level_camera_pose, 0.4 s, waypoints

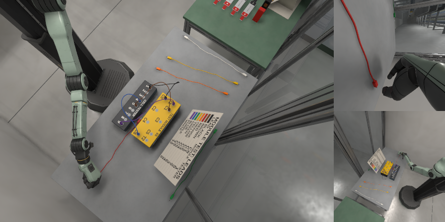R -443 1227 -148, -43 65 -63, 81 -3 -58, 15, tips 20 32 149, 20 81 150, 8 52 89, -13 49 79. Base. Camera 1289, 0 98 22, 100 0 0
R389807213457565437581497442015t500500500i500500500m500500500r500500500 B500500500

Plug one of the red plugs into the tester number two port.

R387819211457562434582496443016
